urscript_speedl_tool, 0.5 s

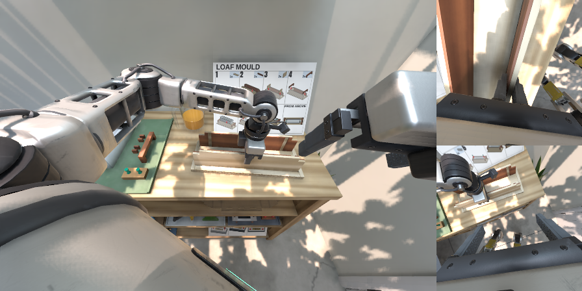R 187 160 129, 7 91 40, 99 0 -17, 110. L 101 407 304, -4 100 1, -8 0 -100, 12. Base. Head 30 48. Camera 478, 0 74 67, 100 0 0

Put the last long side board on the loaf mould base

speedl(in_tool([0.000, 0.000, 0.000, 0.00, 0.00, 0.00]), a=5) # right
rq_move(0) # right
speedl(in_tool([0.005, -0.002, 0.016, 0.01, 0.07, 0.00]), a=5) # left
rq_move(255) # left
set_base([0.000, 0.000, 0.000])
set_head([0.00, 0.00])
